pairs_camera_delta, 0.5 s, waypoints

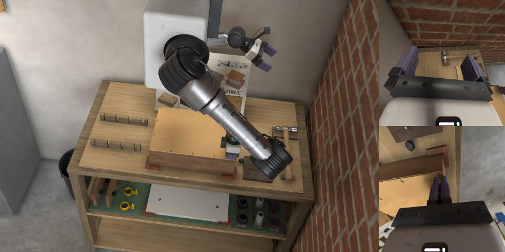R 168 121 1653, -5 69 72, -11 72 -69, 2. L 342 -280 1727, 84 51 19, -30 72 -62, 94. Base. Camera 1416, 5 -69 -73

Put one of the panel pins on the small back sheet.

R: position x=+0 y=-1 z=+0 rotation rx=+0.0 ry=+0.1 rz=+0.1 grip=-2 | L: position x=+0 y=+0 z=+0
